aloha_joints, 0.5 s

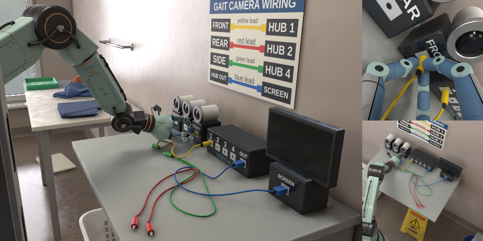R joints -20 47 95 37 -43 37, 716 164 44, 93 -8 -35, 10 -87 48, 8, tips 0 -15 145, 9 3 144, -9 7 145. Torso joints 287. Base. Camera 166 -791 427, 45 84 -29, 88 -47 0
[-0.347, 0.813, 1.657, 0.643, -0.751, 0.645, 0.05, 0.000, -0.015, 0.145, 0.009, 0.003, 0.144, -0.009, 0.007, 0.145, 0.287, 0.000, 0.000, 0.000]

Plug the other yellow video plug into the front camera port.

[-0.348, 0.814, 1.656, 0.649, -0.748, 0.640, 0.19, 0.000, -0.024, 0.146, 0.020, 0.011, 0.146, -0.018, 0.011, 0.146, 0.287, 0.000, 0.000, 0.000]
